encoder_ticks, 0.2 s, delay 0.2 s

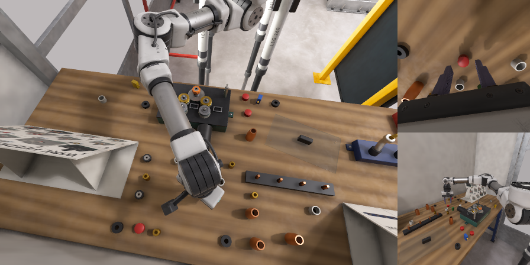R joints 47 101 -96 81 -78 85 63, 827 -63 50, 0 1 -100, -50 -87 -1, 47. Torso joints 591. Base. Camera 911 -53 609, -44 -7 -90, -16 99 0
2581,3193,954,2975,1160,3018,2769,47,591,0,0,2048

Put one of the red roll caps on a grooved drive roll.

2581,3166,930,2983,1135,2984,2775,47,591,0,0,2048
